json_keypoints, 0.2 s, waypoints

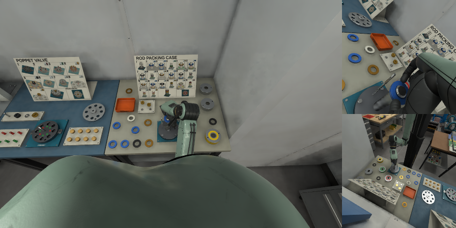R 424 288 160, 0 3 -100, 40 92 3, 28, tips 23 24 130, 22 88 131, 8 54 75, -14 51 67. Base. Head 34 58. Camera 87 39 880, 44 30 -85, 56 -83 0
{"arm": {"points": [423.7, 284.3, 279.9, 414.5, 265.6, 159.4, 433.7, 309.6, 160.6], "thumb": [22.7, 23.7, 129.6], "index": [22.0, 87.7, 130.7], "middle": [7.9, 53.9, 75.2], "ring": [-14.2, 50.9, 67.1]}, "base": [0.0, 0.0, 0.000], "head": [0.598, 1.010]}

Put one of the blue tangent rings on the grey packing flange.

{"arm": {"points": [427.4, 283.5, 272.8, 416.9, 273.2, 152.6, 430.0, 302.3, 153.2], "thumb": [23.3, 38.9, 124.2], "index": [24.0, 72.8, 125.0], "middle": [7.9, 54.0, 75.2], "ring": [-14.2, 50.9, 67.0]}, "base": [0.1, 0.0, -0.001], "head": [0.596, 1.010]}
